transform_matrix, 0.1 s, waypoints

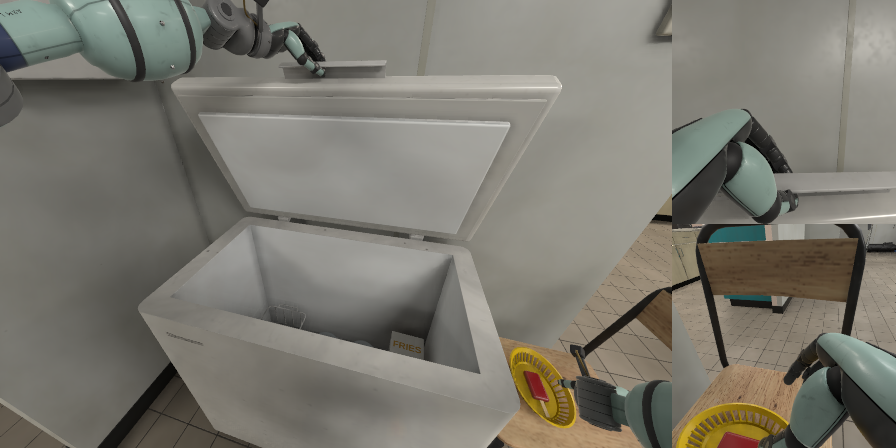R 574 -476 655, 58 -1 -82, -2 -100 0, 42, tips 15 7 124, 15 86 125, 6 43 74, -10 40 66. L 749 222 1323, 47 -65 -60, -85 -16 -50, 12, tips 13 -30 123, 18 -56 123, 4 -57 123, -12 -57 121. Camera 135 23 1298, 83 23 -52, 26 -97 0
right matrix: 0.817 -0.018 0.577 0.574 -0.017 -1.000 -0.008 -0.476 0.577 -0.003 -0.817 0.655; gripper: 0.042; thumb: 0.015 0.007 0.124; index: 0.015 0.086 0.125; middle: 0.006 0.043 0.074; ring: -0.010 0.040 0.066
left matrix: -0.234 -0.850 0.473 0.749 -0.744 -0.157 -0.650 0.222 0.626 -0.504 -0.595 1.323; gripper: 0.012; thumb: 0.013 -0.030 0.123; index: 0.018 -0.056 0.123; middle: 0.004 -0.057 0.123; ring: -0.012 -0.057 0.121

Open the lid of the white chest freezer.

right matrix: 0.817 -0.018 0.577 0.574 -0.017 -1.000 -0.008 -0.476 0.577 -0.003 -0.817 0.654; thumb: 0.015 0.008 0.124; index: 0.015 0.085 0.125; middle: 0.007 0.043 0.074
left matrix: -0.225 -0.855 0.468 0.747 -0.744 -0.159 -0.649 0.226 0.629 -0.494 -0.600 1.326; gripper: 0.015; thumb: 0.014 -0.028 0.123; index: 0.017 -0.058 0.123; middle: 0.004 -0.058 0.122; ring: -0.012 -0.059 0.121
